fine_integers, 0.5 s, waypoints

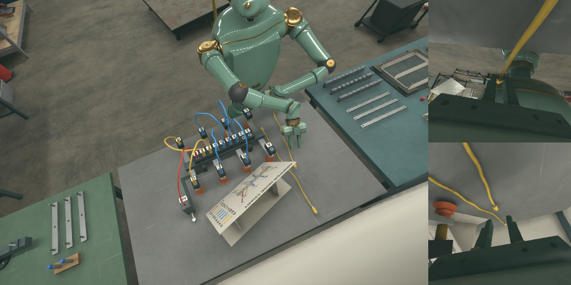R 617 -25 85, 68 -17 -71, 24 97 0, 30. L 193 72 36, -68 16 -71, -22 -97 0, 15. Base. Camera 959 -497 1087, -49 9 -87, 39 91 -13
61668,-2514,8510,2804,23504,-1181,2964,19349,7194,3609,-28123,3165,11540,1464,0,0,0

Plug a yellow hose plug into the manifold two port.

67113,-5021,1439,2626,23420,-1087,2964,19146,7425,3662,-28039,3179,11570,0,1,-1,-1
